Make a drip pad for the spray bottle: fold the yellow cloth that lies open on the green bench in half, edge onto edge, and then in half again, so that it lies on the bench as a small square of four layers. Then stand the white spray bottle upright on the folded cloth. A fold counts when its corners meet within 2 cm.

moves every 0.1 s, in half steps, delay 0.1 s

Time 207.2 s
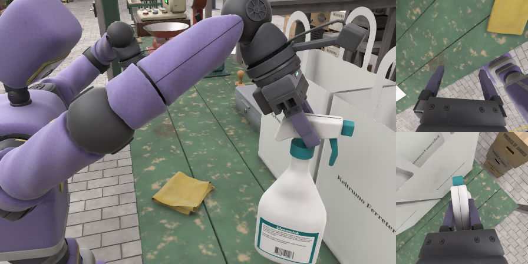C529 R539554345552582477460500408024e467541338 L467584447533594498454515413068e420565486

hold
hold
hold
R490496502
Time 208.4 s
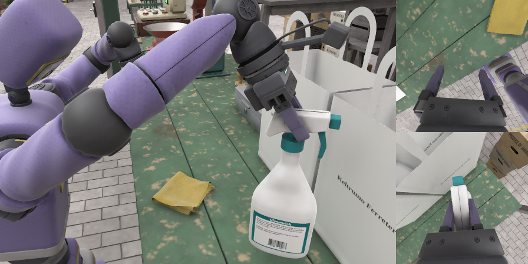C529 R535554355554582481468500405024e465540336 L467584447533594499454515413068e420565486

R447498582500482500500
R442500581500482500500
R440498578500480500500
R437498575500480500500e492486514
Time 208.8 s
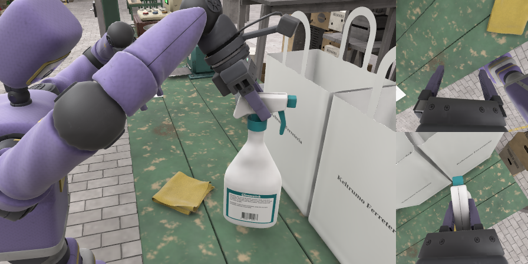C529 R525555370556582489480500402024e464539336 L467584447533594498454515413068e420565486

R431498572499482499500e489482517
R429496568499484499500e491484521
R428496567500484500500e493486524
R425498564500484500500e492484526
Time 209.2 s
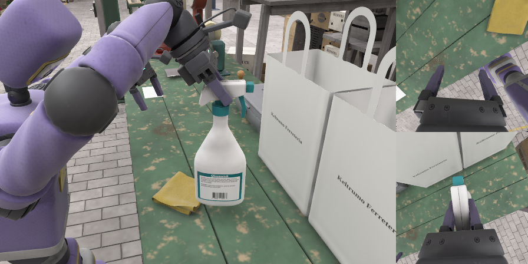C529 R510555387557582496493500400024e461535339 L467584447533594498454515413068e420565486

R425498558499484499500e491484527
R428498553499486499500e489486529
R442506541500488500500e493492524
R458516529500492500500e499498516
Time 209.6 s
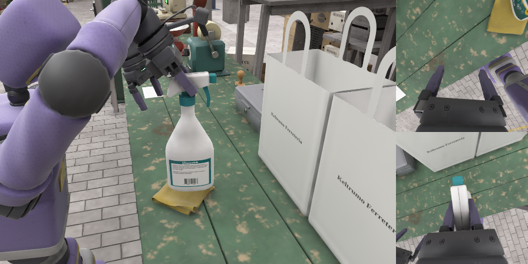C529 R495556399557582503504500400024e459531344 L467584448533594498454515413068e420565486

R476524513e504502510
R489530503499498501500e509506503
R494528497
R496522496
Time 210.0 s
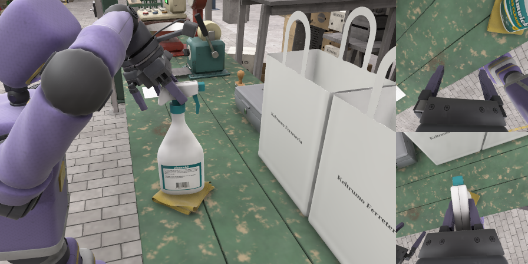C529 R491563403557582504507500400024e459531345 L467584447533594498454515413068e420565486

R496510496
R496500496500500500500
hold
hold
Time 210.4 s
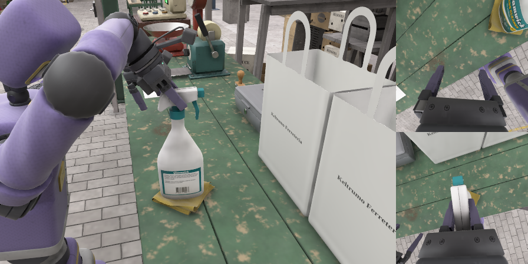C529 R490566403558582504507500400024e460532344 L467584448533594498454515413068e420565486

hold
hold
hold
hold
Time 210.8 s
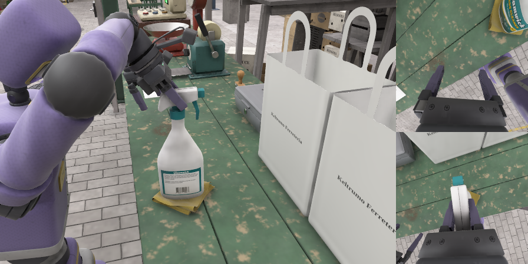C529 R490566403557582504507500400024e460532344 L467584448533594498454515413068e420565486

hold
R499502499500500500530
hold
hold
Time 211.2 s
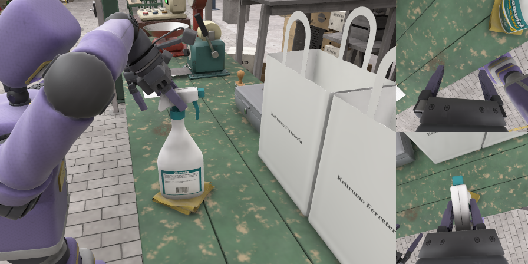C529 R490566403557582504507500400037e460532345 L467584447533594498454515413068e420565486

hold
hold
hold
R496484496500500500505
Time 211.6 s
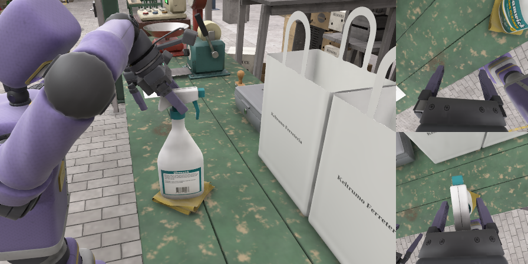C529 R490566403557582504507500400054e460532345 L467584448533594498454515413068e420565486

R490458496
R487438490500502500510
R490428479499504501500
R502440455499508504500
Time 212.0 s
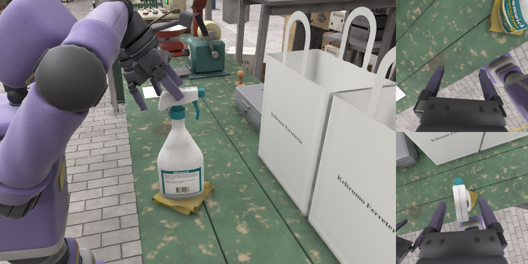C529 R489556401557582504507500400064e458530345 L467584448533594498454515413068e420565486

R518462423502512507500
R529478403500516508503
R532484397500518508500e496512452
R526484406500518508500
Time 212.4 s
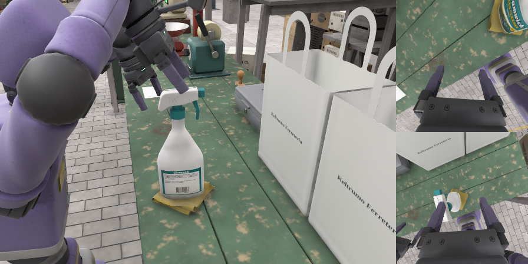C529 R494548385552585498497500400067e456530337 L467584447533594498454515413068e420565486

R521486420499516507500
R514492445499510504500
R505496474
R500498492500502500500
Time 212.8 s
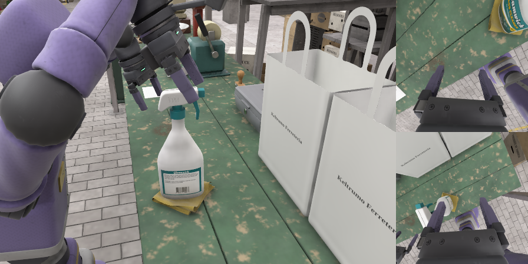C529 R498545370547588494488500401067e455533329 L467584447533594498454515413068e420565486

R499500499
hold
hold
hold
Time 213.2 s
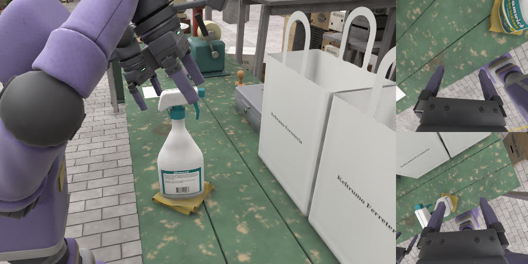C529 R498545370548588494488500401067e455533329 L467584447533594498454515413068e420565486

R500498497
R503498497
hold
hold
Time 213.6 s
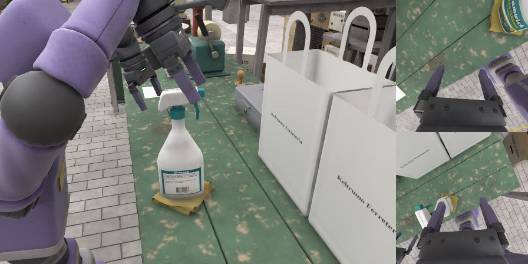C529 R499545370548588494488500401067e455533329 L467584447533594498454515413068e420565486

hold
hold
hold
hold
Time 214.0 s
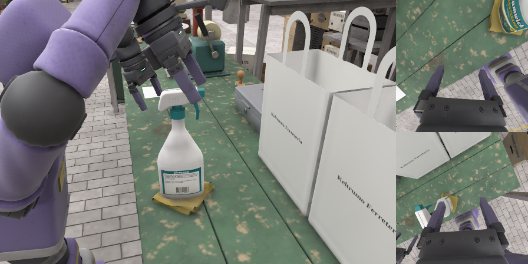C529 R499545370548588494488500401067e455533330 L467584447533594498454515413068e420565486

hold
hold
hold
hold
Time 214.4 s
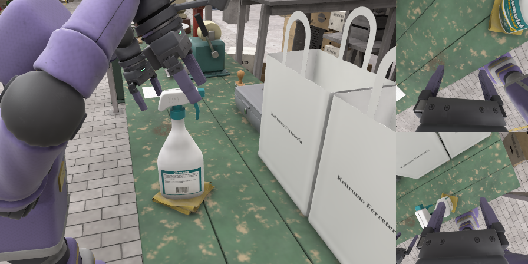C529 R499545370548588494488500401067e455533330 L467584447533594498454515413068e420565486

hold
hold
hold
hold
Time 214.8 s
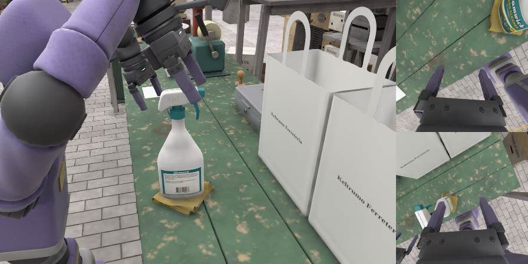C529 R499545370548588494488500401067e455533330 L467584447533594498454515413068e420565486

hold
hold
hold
hold
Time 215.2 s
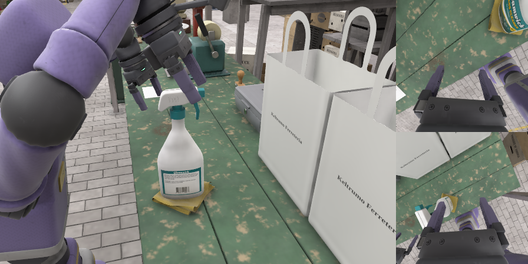C529 R499545370548588494488500401067e455533330 L467584447533594498454515413068e420565486

done
